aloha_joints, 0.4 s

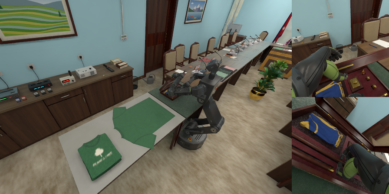R joints 64 27 -96 119 -155 94 -79, 403 -50 23, 0 0 -100, 99 -11 0, 1, tips 17 34 107, 19 57 108, 6 44 65, -10 42 57, -21 41 52. L joints 68 27 -64 117 34 -71 84, 496 -48 255, 18 -54 -82, -96 8 -26, 59, tips 16 -10 125, 21 -83 125, 4 -84 125, -12 -84 122, -28 -86 109. Torso joints 378. Base. Camera -265 1481 1147, 52 -59 -62, -73 -68 4
[1.184, 0.468, -1.116, 2.049, 0.594, -1.242, 1.473, 0.61, 0.016, -0.010, 0.125, 0.021, -0.083, 0.125, 0.004, -0.084, 0.125, -0.012, -0.084, 0.122, -0.028, -0.086, 0.109, 1.118, 0.470, -1.672, 2.085, -2.708, 1.639, -1.386, 0.01, 0.017, 0.034, 0.107, 0.019, 0.057, 0.108, 0.006, 0.044, 0.065, -0.010, 0.042, 0.057, -0.021, 0.041, 0.052, 0.378, 0.000, 0.000, 0.000]

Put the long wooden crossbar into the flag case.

[1.184, 0.469, -1.115, 2.049, 0.595, -1.241, 1.473, 0.59, 0.014, -0.011, 0.124, 0.021, -0.083, 0.125, 0.004, -0.084, 0.125, -0.012, -0.084, 0.122, -0.028, -0.086, 0.109, 1.122, 0.468, -1.684, 2.078, -2.709, 1.627, -1.377, 0.00, 0.018, 0.038, 0.105, 0.019, 0.052, 0.105, 0.006, 0.045, 0.065, -0.010, 0.042, 0.057, -0.021, 0.041, 0.052, 0.378, 0.000, 0.000, 0.000]
